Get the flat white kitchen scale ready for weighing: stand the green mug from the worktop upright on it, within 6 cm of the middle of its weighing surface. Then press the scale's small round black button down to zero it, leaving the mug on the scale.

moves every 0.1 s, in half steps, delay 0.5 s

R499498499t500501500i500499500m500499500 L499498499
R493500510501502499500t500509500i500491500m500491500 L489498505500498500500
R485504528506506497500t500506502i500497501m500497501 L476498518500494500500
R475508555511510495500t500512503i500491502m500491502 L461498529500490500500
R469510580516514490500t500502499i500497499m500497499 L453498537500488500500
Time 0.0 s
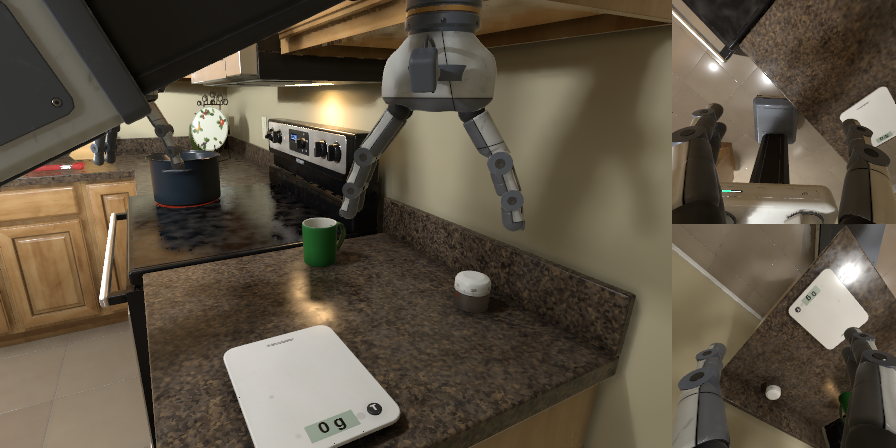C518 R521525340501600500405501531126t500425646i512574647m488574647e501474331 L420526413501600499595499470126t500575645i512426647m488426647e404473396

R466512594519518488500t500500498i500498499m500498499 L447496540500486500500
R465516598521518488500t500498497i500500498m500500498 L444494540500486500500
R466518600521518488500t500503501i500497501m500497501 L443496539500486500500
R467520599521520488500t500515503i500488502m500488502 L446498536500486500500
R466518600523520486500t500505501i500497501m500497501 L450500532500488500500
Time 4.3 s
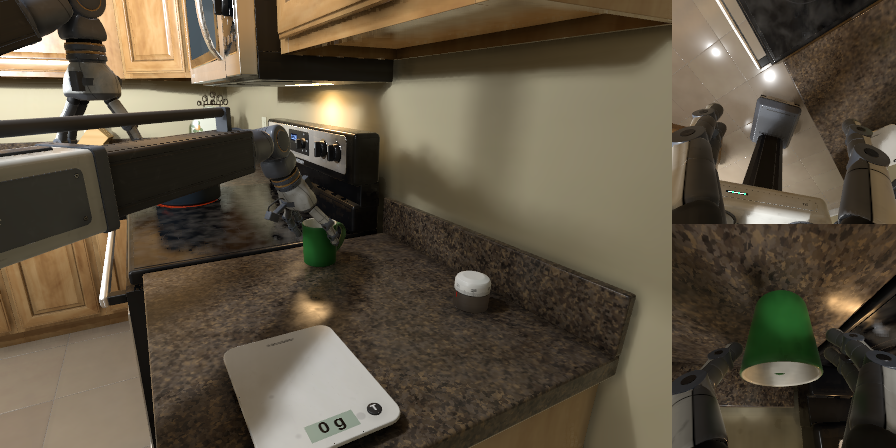C518 R488578465535587535427502569085t500447646i512550646m488550646e458524419 L395525431501600499600499492126t500575645i512426647m488426647e383473411

Rt500513500i500492499m500491499
Rt500525497i500485497m500484497
R500496497t500528496i500481496m500480496
R499484499t500530495i500478496m500477496
R499468496
R499452493
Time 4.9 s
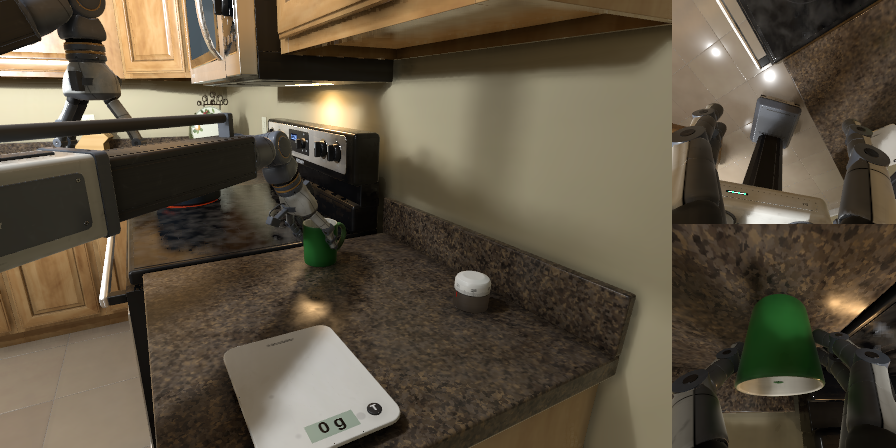C518 R488579465535587536427501569070t500451646i512538647m488539647e459524419 L395525431501600499600499492126t500575645i512426647m488426647e383473411

R502444487
R499452482
R498470477
R497484486
hold
L499498499
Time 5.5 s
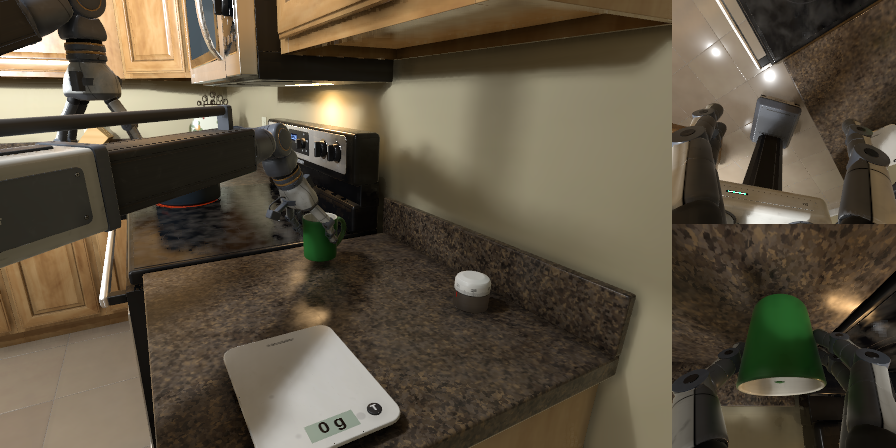C518 R488572464534587536427501569069t500453645i512538646m488539647e459518418 L395525431501600499600499492126t500575645i512426647m488426647e383473411

hold
hold
hold
R497494480500508500500
R498494460500516500500
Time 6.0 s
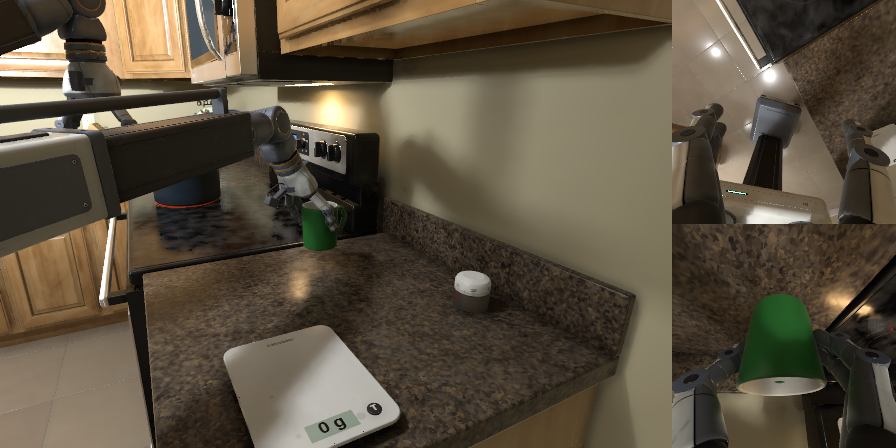C518 R488567461534587536427501569069t500453645i512538646m488539647e459515415 L395525431501600499600499492126t500575645i512426647m488426647e383473411

R497494439501524499500
R497496425501532499500
R498496418499534499500
R497496417499536499500
R496494418500536500500
R494494416500536500500
R496496418500536500500
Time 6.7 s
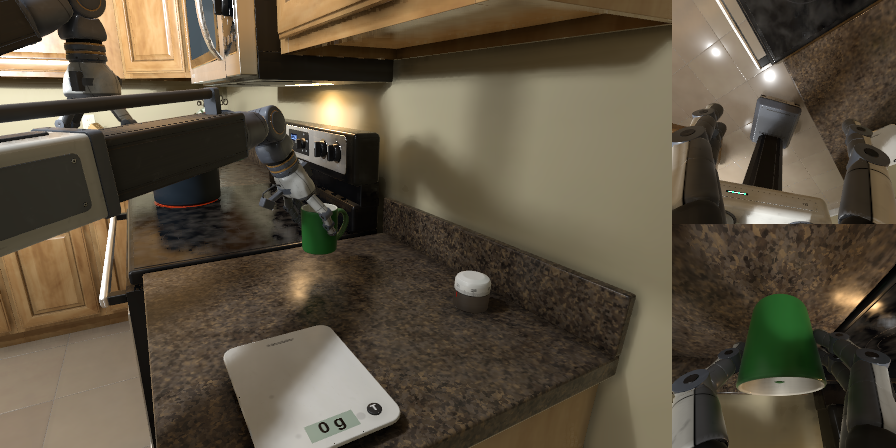C518 R488567452539587531438500578069t500453645i512538646m488539647e455515407 L395525431501600499600499492126t500575645i512426647m488426647e383473411

R493496421500536500500
R496492421499536499500
R498490421499536499500
R500492419499536501500
R498494418499536501500
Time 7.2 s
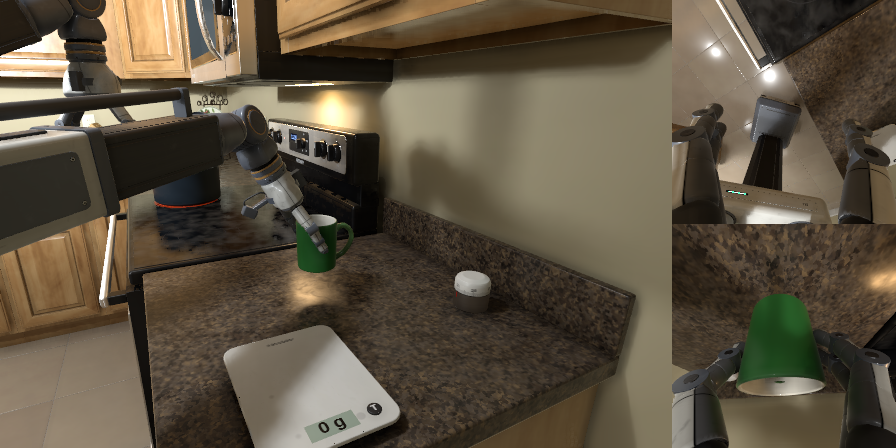C518 R488567429547587516467500594069t500453645i512538646m488539647e450515393 L395525431501600499600499492126t500575645i512426647m488426647e383473411

R500494417500536500500
R500496417499536499500
R496496418499536499500
R493494421500536500500
R494492419500536500500
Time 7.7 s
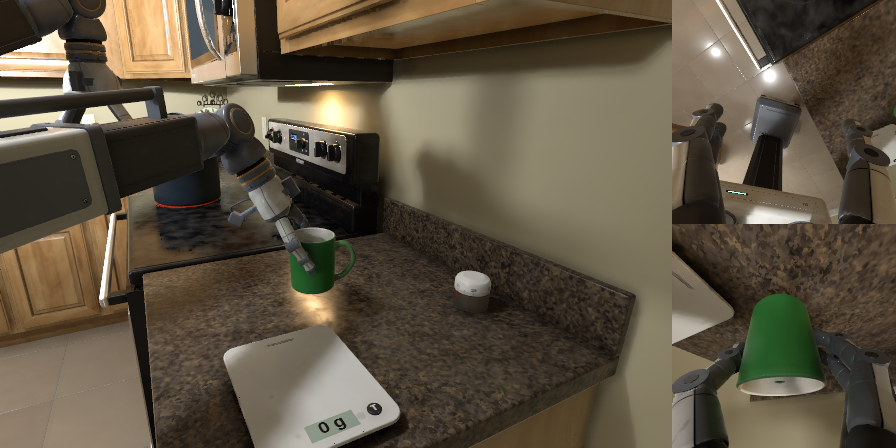C518 R487567408550587500500501600069t500453645i512538646m488539647e448515382 L395525431501600499600499492126t500575645i512426647m488426647e383473411

R497494417499536501500
R498498418499534501500
R497506425499530499500
R495520441499518499500
R496532456
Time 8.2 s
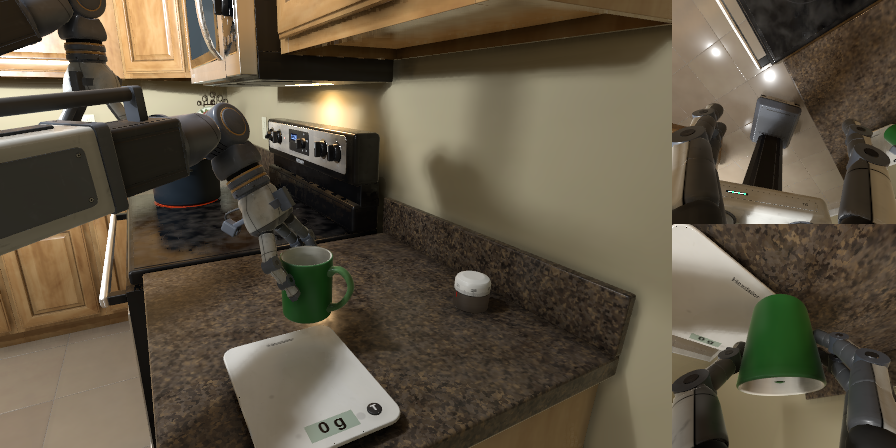C518 R487566386547587483533500594069t500453645i512538646m488539647e448515370 L395525431501600499600499492126t500575645i512426647m488426647e383473411

R498530477
R499520493t500522498i500483497m500482497
R500508500t500507500i500494500m500494500
R499502499t500499500i500501500m500501500
Rt500498500i500502500m500502500
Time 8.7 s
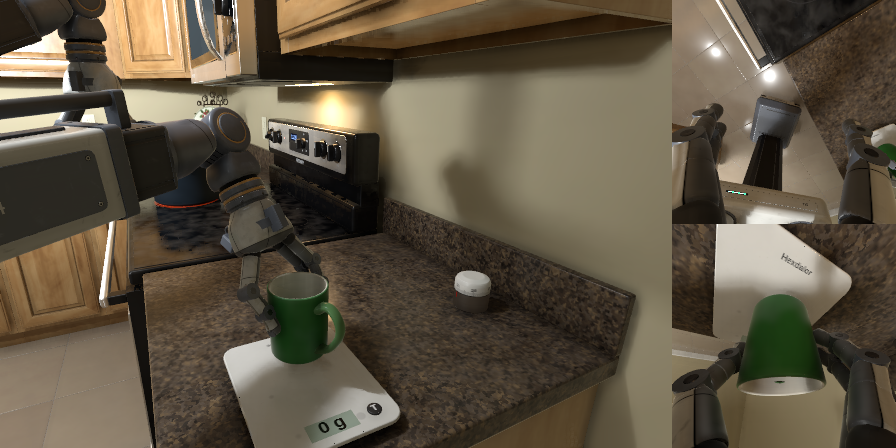C518 R487570366541587472555501584069t500453645i512538646m488539647e448518359 L395525431501600499600499492126t500575645i512426647m488426647e383473411

R500498497t500497500i500503500m500503500
Rt500496500i500504500m500504500
Rt500489500i500517500m500514500
Rt500483500i500523500m500521500
Rt500487500m500518499
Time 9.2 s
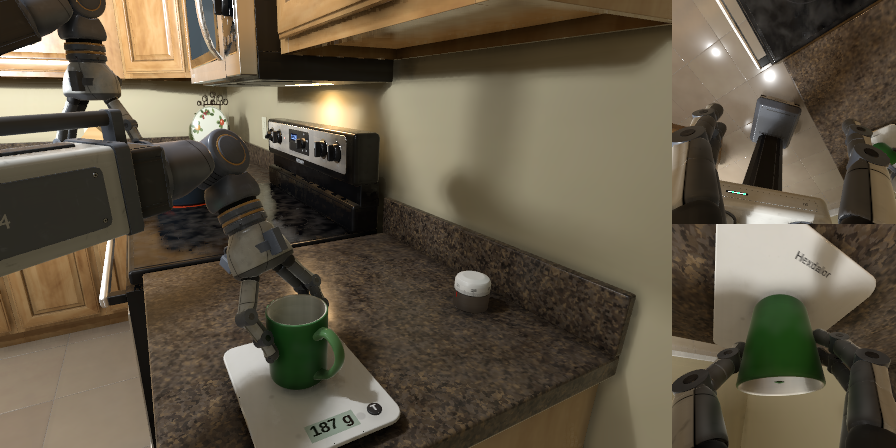C518 R487574365542587472555501584072t500451645i512539647m488541647e448521358 L395525431501600499600499492126t500575645i512426647m488426647e383473411

Rt500494500i500510499m500510499
hold
hold
Rt500501500
hold
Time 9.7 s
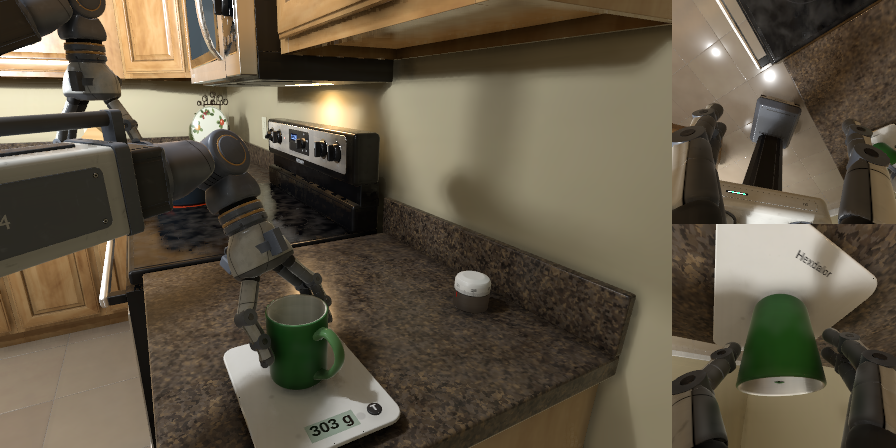C518 R487574365541587472555501584105t500436646i512558647m488558647e449521358 L395525431501600499600499492126t500575645i512426647m488426647e383473411

hold
hold
hold
hold
R497498500
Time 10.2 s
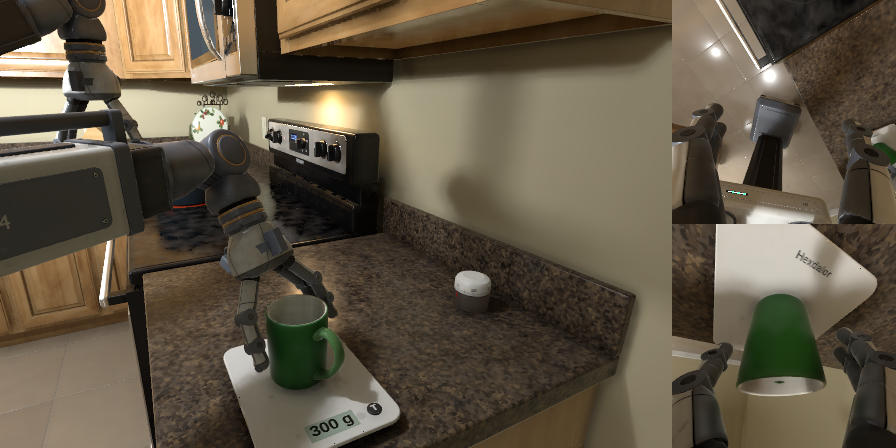C518 R487574365541587472555501584113t500434646i512564646m488564647e449521358 L395525431501600499600499492126t500575645i512426647m488426647e383473411

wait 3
R494480503
R491458506501500501500
R493438504504500504500
R503430497511500509500
R530448482518498516500
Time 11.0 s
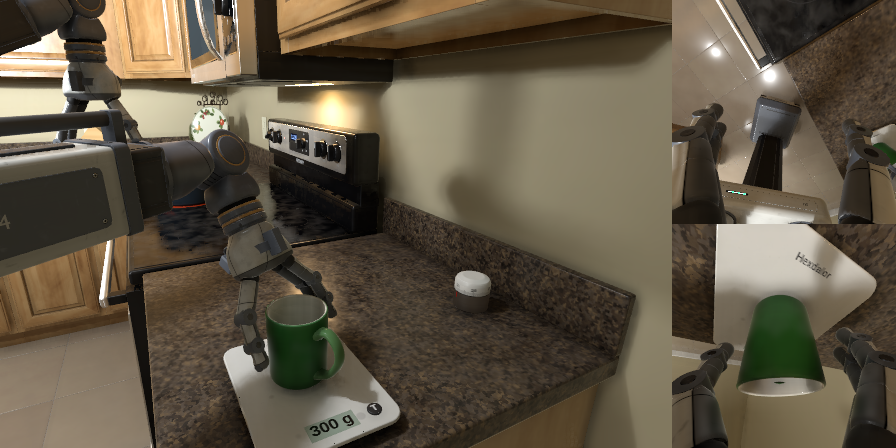C518 R487574365541587472555501584113t500434646i512564646m488564647e448521359 L395525431501600499600499492126t500575645i512426647m488426647e383473411

R557474467525498520500t500504500i500495500m500496500
R571494461528498523500t500512500i500487500m500488500
R574506462528496523500i500487500m500488500
R571514461528496523500t500508500i500488500m500488500
R568520461528498523500t500505500i500487500m500488500
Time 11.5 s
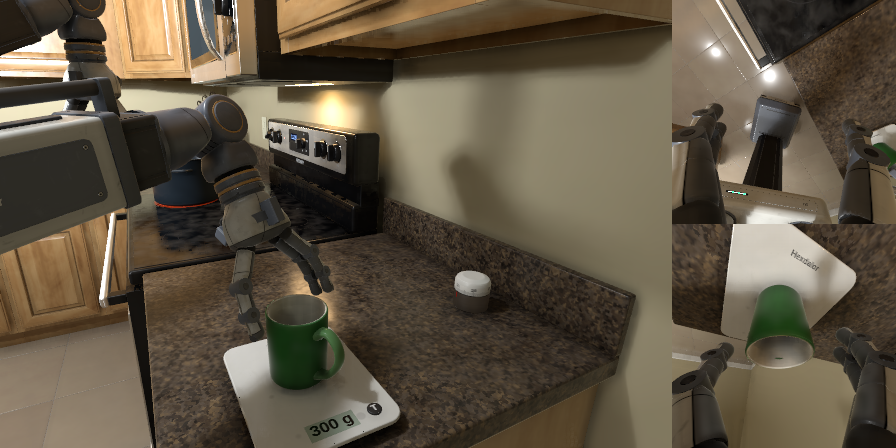C518 R487562366537590477555499584113t500434646i512564646m488564647e453509355 L395525431501600499600499492126t500575645i512426647m488426647e383473411

R563530467528498523500t500505500i500487500m500488500
R554540473527498522500t500506500i500488500m500488500
R534546481522498517500t500508500i500488500m500488500
R517544489518498513500t500509500i500488500m500488500
R504526496510500507500t500509500i500489500m500488500
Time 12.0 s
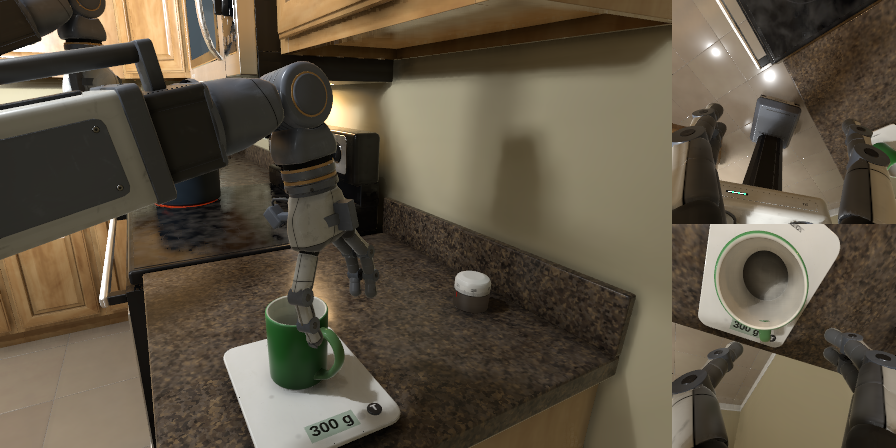C518 R505562356516599502554489584087t500446646i512549646m488550647e478507336 L395525431501600499600499492126t500575645i512426647m488426647e383473411

R500506497503500503500t500510500i500495500m500495500
Rt500512500i500496500m500495500
Rt500512500m500497500
Rt500503499i500497499m500496499
Rt500510497i500490498m500490498
